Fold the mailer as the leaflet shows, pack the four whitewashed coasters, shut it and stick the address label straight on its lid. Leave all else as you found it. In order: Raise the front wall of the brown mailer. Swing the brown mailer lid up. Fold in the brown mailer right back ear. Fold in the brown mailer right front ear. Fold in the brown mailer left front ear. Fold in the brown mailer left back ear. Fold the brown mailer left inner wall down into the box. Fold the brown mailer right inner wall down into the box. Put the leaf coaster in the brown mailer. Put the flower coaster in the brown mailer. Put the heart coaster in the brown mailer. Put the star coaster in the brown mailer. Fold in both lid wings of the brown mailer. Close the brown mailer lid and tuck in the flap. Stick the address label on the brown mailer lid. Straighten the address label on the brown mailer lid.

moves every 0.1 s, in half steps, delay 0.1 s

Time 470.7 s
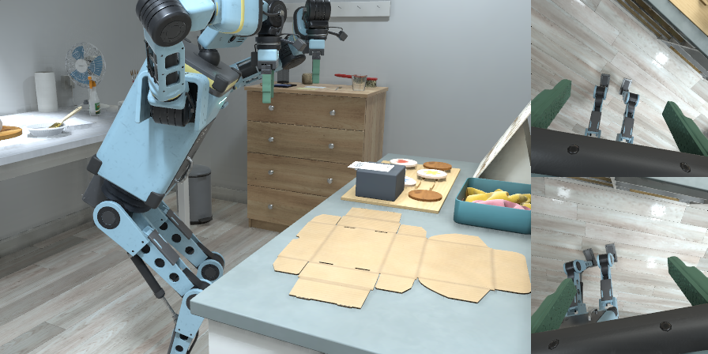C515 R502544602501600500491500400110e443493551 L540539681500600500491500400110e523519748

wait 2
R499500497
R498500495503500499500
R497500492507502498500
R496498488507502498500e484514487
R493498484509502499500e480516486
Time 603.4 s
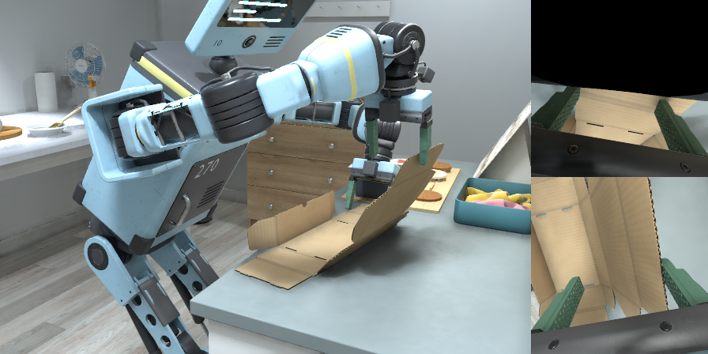C515 R562558495511598516579501438090e487529459 L564610565477590464582498443090e567563662

R454472525494498510500 L501526503499500513500
R459478527498498516493 L501526503500500511500
R463480529501498520500e502470516 L499526502502500511500
R464482531502498522494e498462516 L499526502502500511500
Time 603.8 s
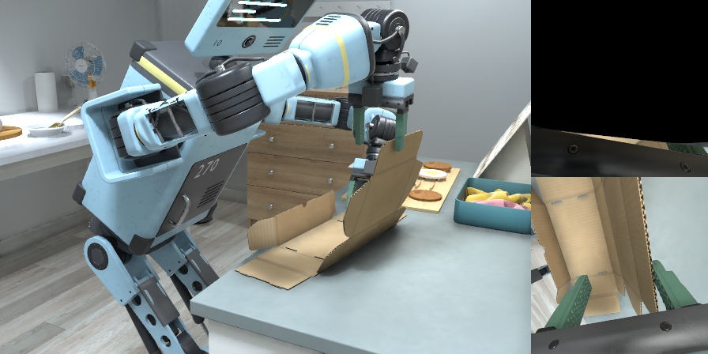C515 R551552501503599512579506440071e486524461 L564610566474588459582498443089e566564664

R462484530504498523500e498464516 L499526502502498511500
R463488529504498523494e497470514 L501526503502498511500
R463494529505500521500e500484511
R464496531507500520493e504494506
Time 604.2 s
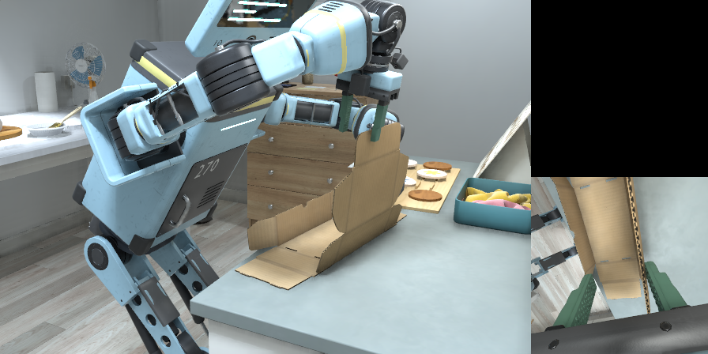C515 R543549508486598514578520441059e486518464 L564610566471585456582498443089e565565666

R464500531510500519500
R464502531511500517495
R463508529511500517500
R463510529513500516495
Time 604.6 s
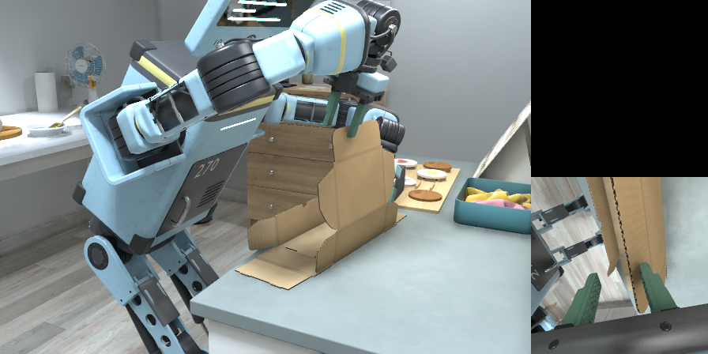C515 R534548515474594521575534442047e486519463 L564610566471585455582498443089e565565666

R465514529513500516500
R464516531513500516496e497512490
R465518529513500516500e495512490
R466520527511500515495
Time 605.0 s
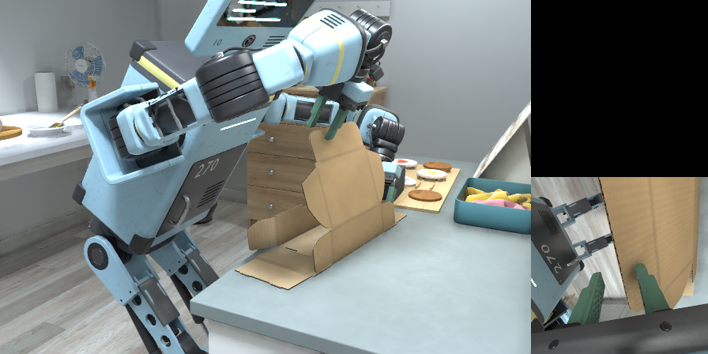C515 R525551522463588529570547446038e485522460 L564610566471585456582498443089e565565666

R466526526511500517500
R469530524513500516496
R469536524513500516500
R469538524513500516496
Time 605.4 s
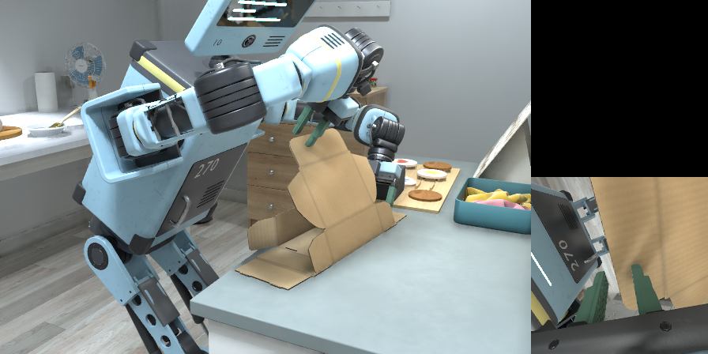C515 R517557528454581537564559451029e485529457 L564610566471585455582498443089e565565666

R472540521511500515500e498530489
R478540519511500515500e499528491
R486528514508500512500
R495514507
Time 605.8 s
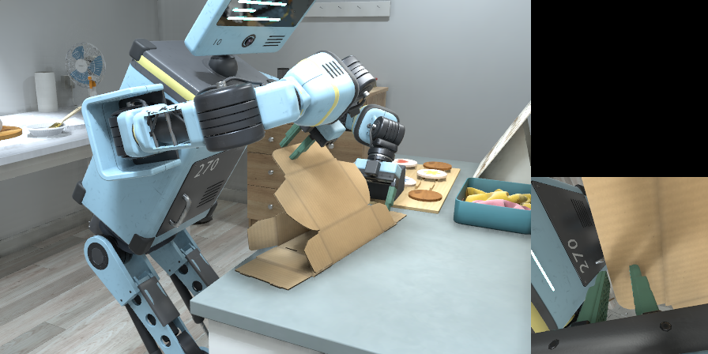C515 R510565532445571543557570457025e485535456 L564610566471585455582498443089e565564666

hold
R504502500500500500503
hold
hold
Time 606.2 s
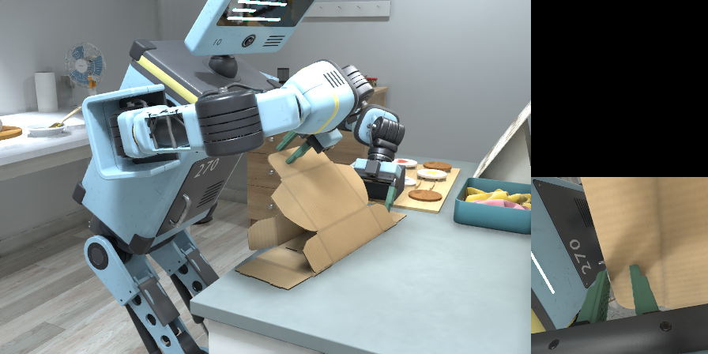C515 R510565533444571544556571457028e485535455 L564610566471585455582498443089e565564666

R504502500500500500496
hold
hold
hold
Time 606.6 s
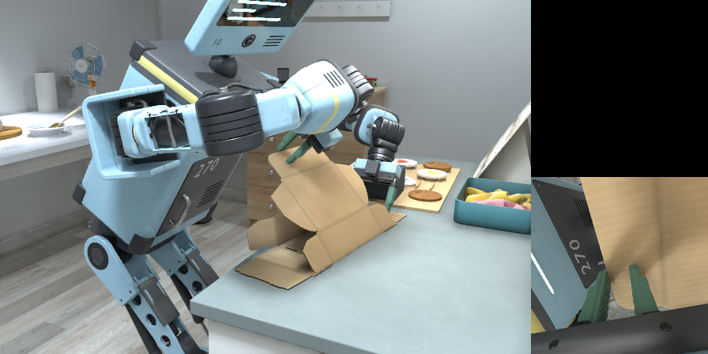C515 R510566533445571544556571457024e485535455 L564610566471585455582498443089e565564666

R514518491501502503494
R525536484501506503488
R531546482500504500500
R530546484496502499497
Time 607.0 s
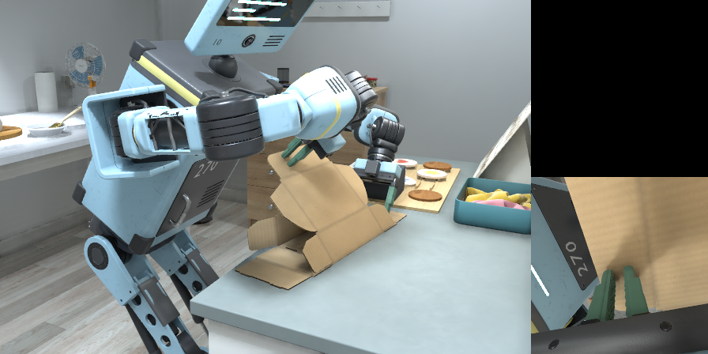C515 R513570531445570545554571456012e486539455 L564610566471585455582498443089e565564666

R530544484496500499500 L501528503508500507500
R530544484497500497500e506512502
R530546484496500494500
R529544486494500493500
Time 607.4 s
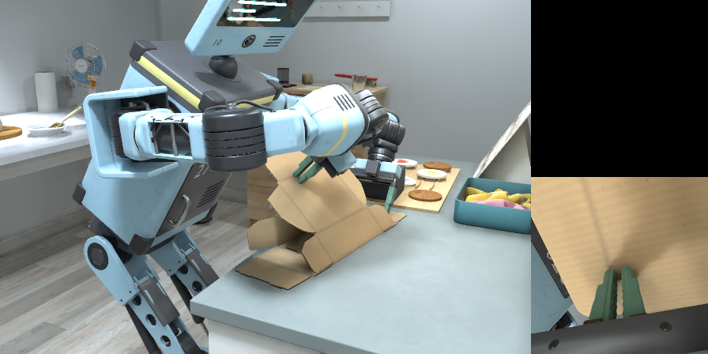C515 R519580527447572544556569454008e487543456 L564610566471584455582498443089e565566666

R527540485495500492500
R527542485494500493503
R527540485494500493503
R527538485494500493497
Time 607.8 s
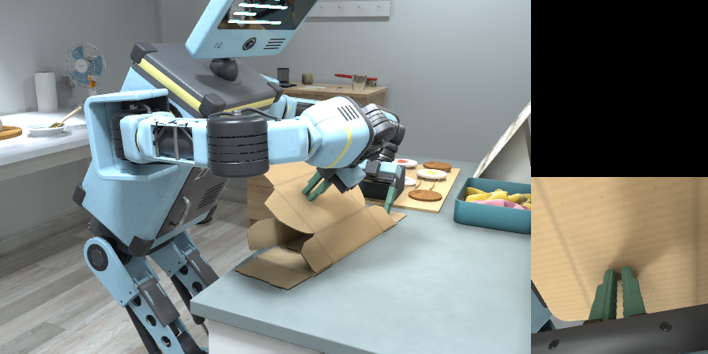C515 R524588524450577540559564451010e489546457 L564610566471585455582498443089e565566666

R525538486493500491500e503500503
R520536486491500490500
R518532488490500487500
R513532488490500487500
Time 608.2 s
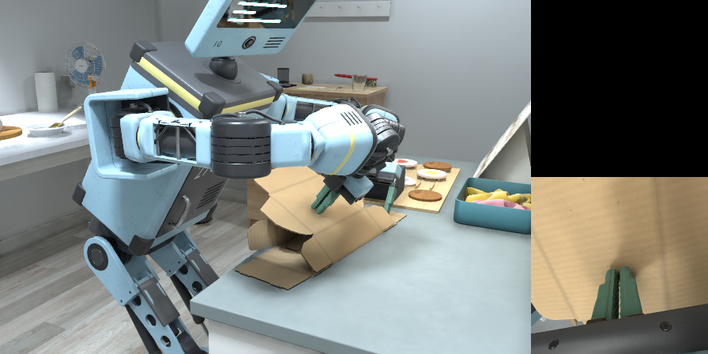C515 R528594522456582536564557448004e489545457 L564610566471585455582498443089e565565666

R510530491489500489500
R507526492491502490500
R507524494491502490500
R505526493491500490500
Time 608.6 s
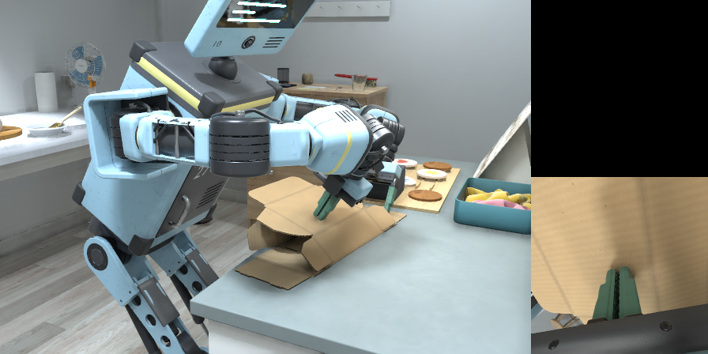C515 R529597522462587532568549445003e489545457 L564610566471585455582498443090e565565666

hold
hold
hold
hold
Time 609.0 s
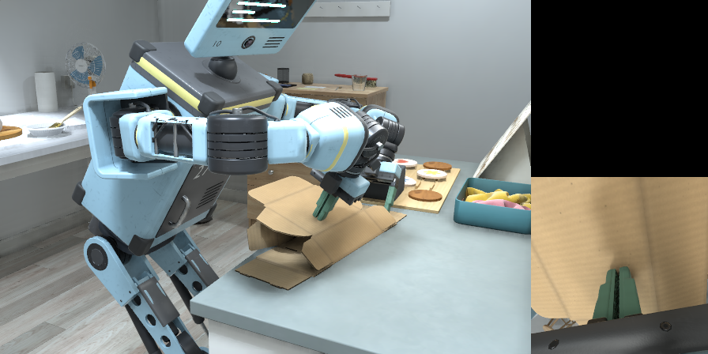C515 R528597522465589529569546444003e488544457 L564610566471585455582498443090e565565666

hold
hold
R507522492
hold
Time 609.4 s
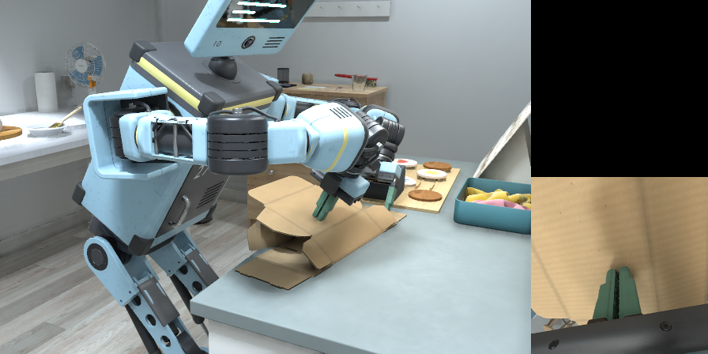C515 R528598522465589529569546445003e488544457 L564610566471585455582498443090e565565666

hold
hold
hold
hold
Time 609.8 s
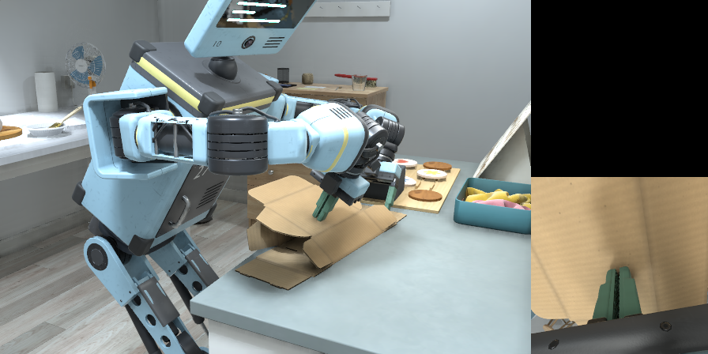C515 R528598522465589529569546445003e488544457 L564610566471585455582498443090e565565666

hold
hold
hold
hold
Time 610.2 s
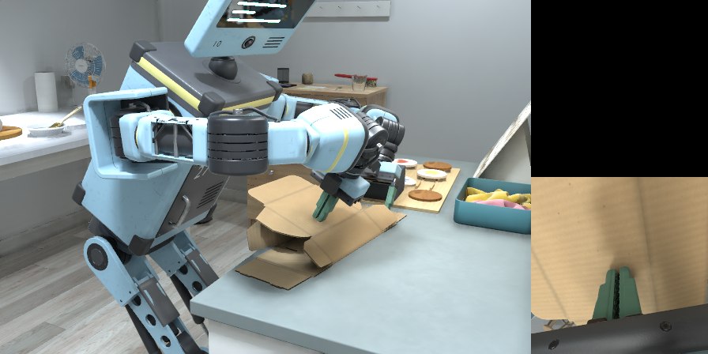C515 R528598522465589529569546444003e488544457 L564610566471585455582498443090e565565666

hold
hold
hold
hold
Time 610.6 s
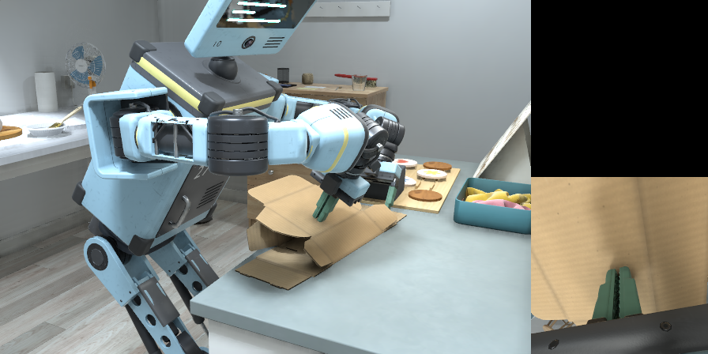C515 R528598522465589529569546444003e488544457 L564610566471585455582498443090e565565666

hold
hold
hold
hold
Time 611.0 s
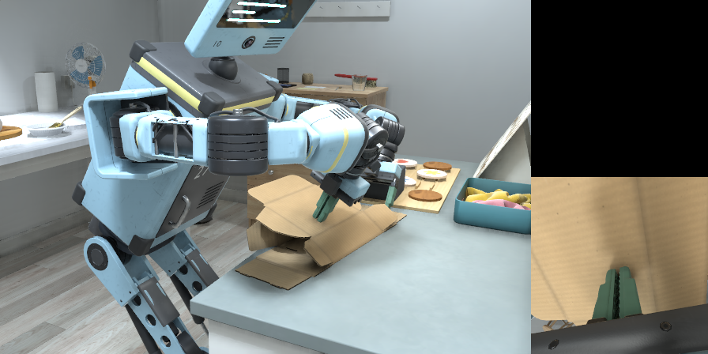C515 R528598522465589529569546444003e488544457 L564610566471585455582498443090e565565666

hold
hold
R504516495
R501516496
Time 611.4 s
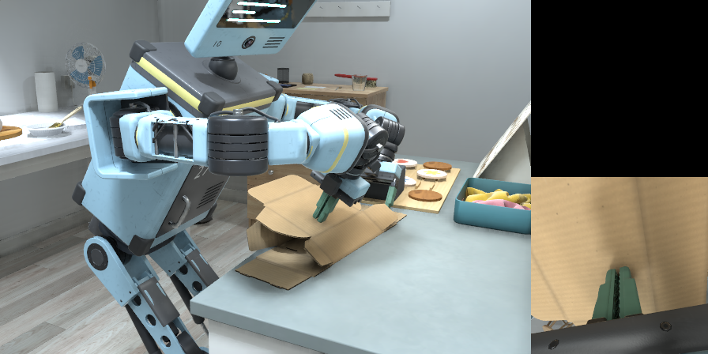C515 R528598522465589529570546444003e488544457 L564610566471585455582498443090e565565666

R501518498
R500518500
R497516503
R496516505
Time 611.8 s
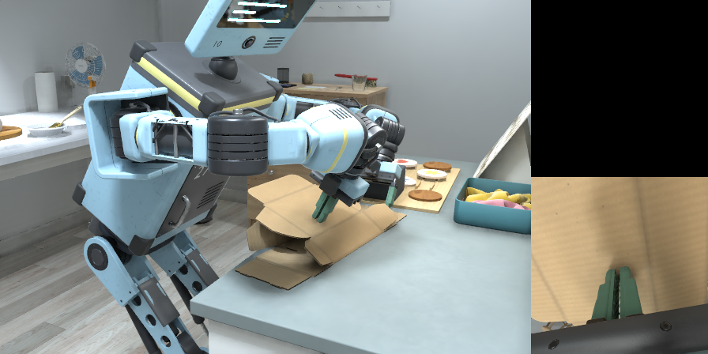C515 R528598522466589529570545444004e488544456 L564610566471585455582498443089e565565666

hold
R497516503
hold
hold
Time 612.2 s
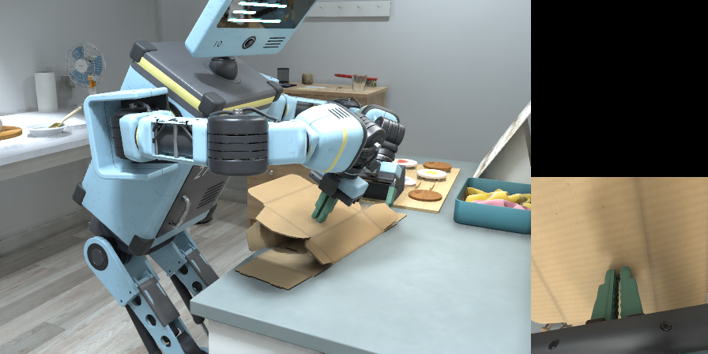C515 R528599522466590528570544444005e488544456 L564610566471585455582498443089e565565666

hold
hold
hold
hold
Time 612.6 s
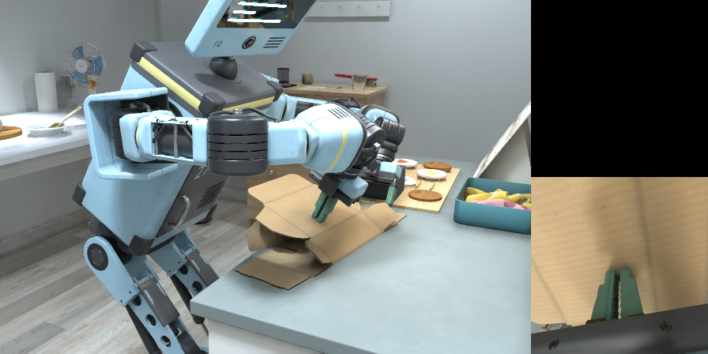C515 R528599522466590528570544444005e488544456 L564610566471585455582498443089e565565666

hold
hold
hold
hold
